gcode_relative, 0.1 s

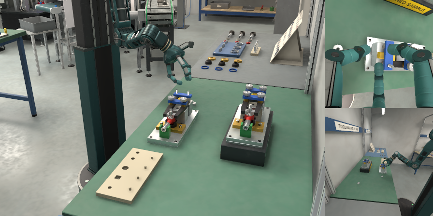R 533 1 162, 62 -1 -79, 7 -99 7, 35, tips 0 -26 152, 23 13 152, -22 13 152. Base. Camera 1481 -1060 699, -65 63 -43, 70 71 -2

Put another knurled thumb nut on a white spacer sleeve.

G91 G1 X-0.8 Y3.2 Z0.0 A-5.3 B-0.5 C6.4 S35.2
